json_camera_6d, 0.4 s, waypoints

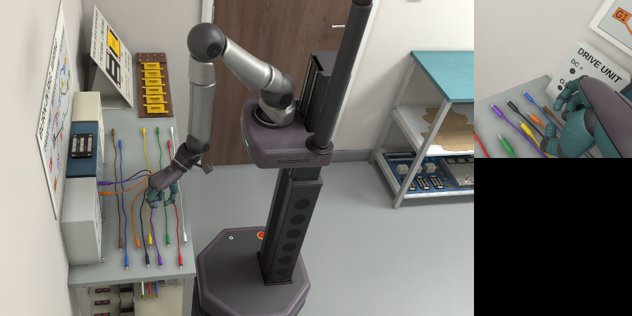R -240 155 1503, -21 89 41, -75 13 -65, 10, tips 17 29 107, 17 65 108, 7 43 74, -10 40 66, -21 39 60. Base. Camera 1295, 11 -72 -68
{"arm": {"position": [-0.240, 0.155, 1.503], "rotation": [0.627, 0.446, -0.638, -0.750, 0.126, -0.649], "gripper": 0.010, "thumb": [0.017, 0.029, 0.107], "index": [0.017, 0.065, 0.108], "middle": [0.007, 0.043, 0.074], "ring": [-0.010, 0.040, 0.066], "little": [-0.021, 0.039, 0.060]}, "base": [0.000, 0.000, 0.000]}

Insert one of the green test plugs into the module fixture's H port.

{"arm": {"position": [-0.212, 0.244, 1.558], "rotation": [0.241, 0.249, -0.938, -0.970, 0.050, -0.236], "gripper": 0.011, "thumb": [0.017, 0.028, 0.107], "index": [0.017, 0.065, 0.108], "middle": [0.007, 0.043, 0.073], "ring": [-0.010, 0.040, 0.065], "little": [-0.021, 0.039, 0.060]}, "base": [0.000, 0.000, 0.000]}
